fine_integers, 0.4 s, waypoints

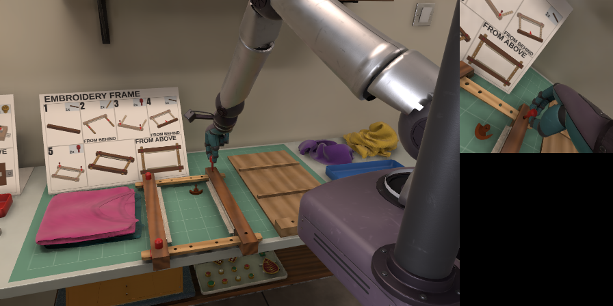R 697 110 86, 2 0 -100, 99 -10 2, 9, tips 15 33 123, 24 59 125, 6 55 125, -10 43 56, -22 42 51. Base. Camera -244 441 538, 85 -35 -40, -37 -93 2
69730,11041,8624,23237,20950,322,853,1478,3316,12347,2390,5869,12540,640,5470,12518,-998,4322,5589,-2197,4180,5053,0,0,0

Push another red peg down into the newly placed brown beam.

69800,11038,8634,23236,20940,341,0,1699,4243,12084,2232,4986,12197,642,5215,12400,-1009,4345,5583,-2127,4102,5120,0,24,4
